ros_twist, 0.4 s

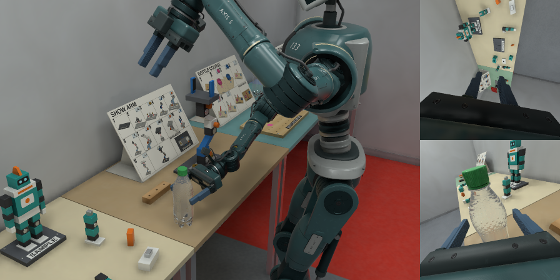R 438 174 114, 63 74 -26, 76 -65 0, 96. L 435 445 607, 52 25 -82, -74 61 -28, 36. Base. Camera 131 1344 861, 17 -89 -42, -98 -19 0

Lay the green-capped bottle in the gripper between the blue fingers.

right_twist: {linear: {x: 0.003, y: 0.003, z: -0.001}, angular: {x: 0.00, y: 0.00, z: 0.00}}
right_gripper: {position: 0.056}
left_twist: {linear: {x: 0.000, y: 0.000, z: 0.000}, angular: {x: 0.00, y: 0.00, z: 0.00}}
left_gripper: {position: 0.036}
cmd_vel: {linear: {x: 0.000, y: 0.000}, angular: {z: 0.000}}
